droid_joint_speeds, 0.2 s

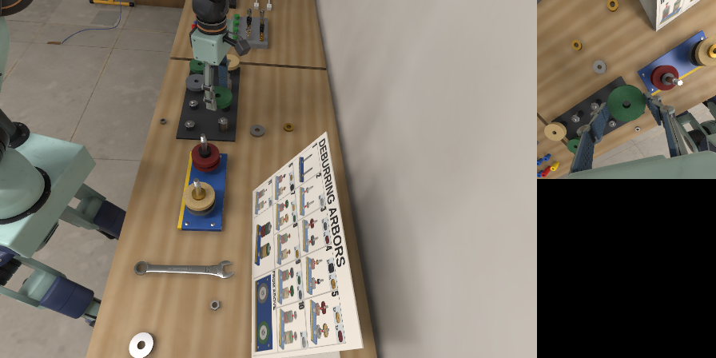R joints -20 29 40 92 -20 66 68, 369 387 196, 1 1 -100, -7 -100 -1, 74. Torso joints 330. Base. Camera 600 -221 758, -6 56 -83, 97 23 9

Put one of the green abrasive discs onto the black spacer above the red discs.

[0.49, -0.33, 0.07, 0.35, 0.19, -0.08, -0.61, 0.54, 0.000, 0.000, 0.000, 0.00]
